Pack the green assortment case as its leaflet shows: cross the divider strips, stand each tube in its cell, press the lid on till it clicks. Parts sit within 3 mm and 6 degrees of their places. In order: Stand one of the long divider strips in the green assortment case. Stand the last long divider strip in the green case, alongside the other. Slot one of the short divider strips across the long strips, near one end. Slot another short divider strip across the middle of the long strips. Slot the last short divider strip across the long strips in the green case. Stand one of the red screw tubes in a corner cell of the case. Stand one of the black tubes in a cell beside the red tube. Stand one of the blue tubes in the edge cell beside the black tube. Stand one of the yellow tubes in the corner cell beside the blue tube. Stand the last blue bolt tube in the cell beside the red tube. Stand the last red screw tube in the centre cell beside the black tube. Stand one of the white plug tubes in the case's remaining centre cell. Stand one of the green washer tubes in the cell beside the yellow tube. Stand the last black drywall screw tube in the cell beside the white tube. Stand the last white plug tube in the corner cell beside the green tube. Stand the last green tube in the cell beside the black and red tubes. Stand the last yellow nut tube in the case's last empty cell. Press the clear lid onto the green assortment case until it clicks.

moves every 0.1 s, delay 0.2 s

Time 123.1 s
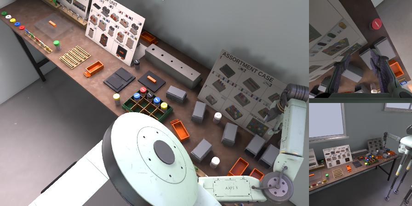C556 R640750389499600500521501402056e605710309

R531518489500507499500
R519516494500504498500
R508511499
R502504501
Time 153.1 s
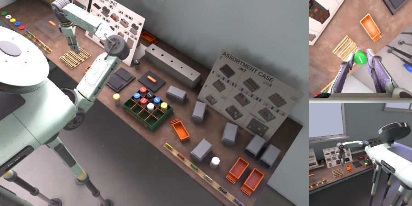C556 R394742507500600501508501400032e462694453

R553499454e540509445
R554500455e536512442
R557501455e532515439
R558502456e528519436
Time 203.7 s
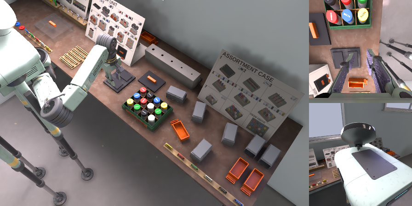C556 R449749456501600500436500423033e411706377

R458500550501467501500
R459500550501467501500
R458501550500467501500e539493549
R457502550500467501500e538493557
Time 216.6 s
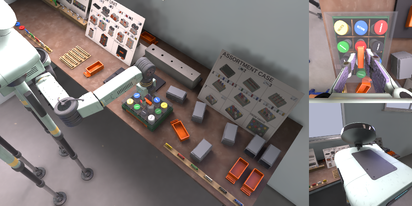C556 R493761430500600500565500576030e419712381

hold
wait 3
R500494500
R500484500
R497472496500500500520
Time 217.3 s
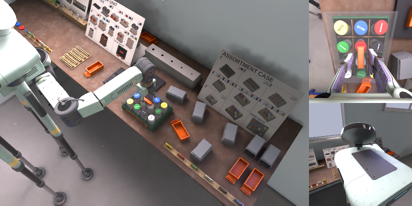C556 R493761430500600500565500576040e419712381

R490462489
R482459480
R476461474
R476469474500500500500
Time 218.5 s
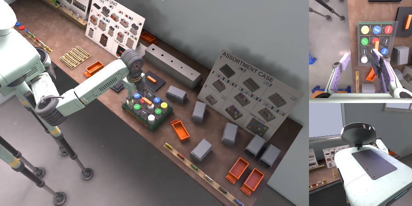C556 R482736417500600500565500576060e406702376

hold
hold
hold
hold
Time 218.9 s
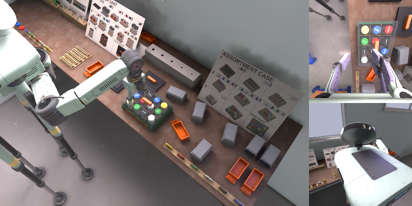C556 R482736417500600500565500576060e406702376

done
